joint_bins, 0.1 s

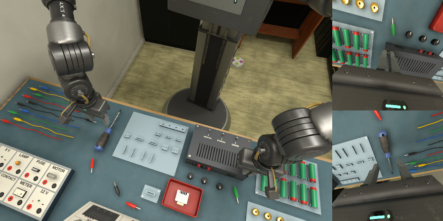R joints 99 13 -125 73 -61 17 -39, 614 -184 119, 0 0 -100, 20 -98 0, 51. L joints 95 42 -119 98 -64 1 -23, 516 342 88, 0 0 -100, 20 -98 0, 8. Torso joints 777. Base. Camera 777 200 719, -45 -28 -85, -50 86 -2

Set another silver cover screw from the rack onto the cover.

128 128 128 128 128 128 128 117 128 128 128 128 128 128 128 12 128 128 128 128
